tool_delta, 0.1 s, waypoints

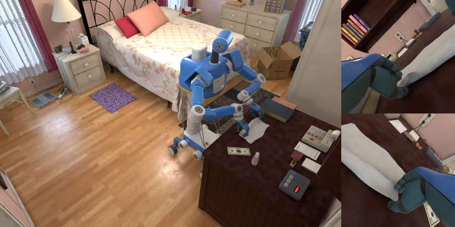R 518 1267 1221, -10 99 10, 68 14 -72, 34, tips 15 22 124, 21 72 125, 4 71 125. L 692 1264 1383, 30 90 -32, -62 44 65, 32, tips 15 -23 124, 21 -70 125, 4 -70 125. Base. Camera 2121, -1 66 76, 100 2 0

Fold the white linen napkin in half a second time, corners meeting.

R495495438t500500500i500500500m500500500 L499483432479501504501t500500500i500500500m500501501 B501501500
